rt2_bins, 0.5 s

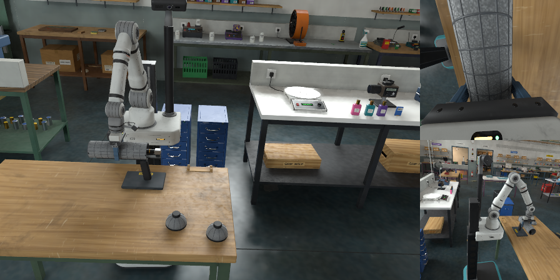R 437 -58 158, 0 0 -100, 100 -5 0, 79. Base. Camera 1782 263 948, -88 7 -47, 5 100 5

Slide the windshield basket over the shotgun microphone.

0 127 137 127 128 128 128 87 128 128 128
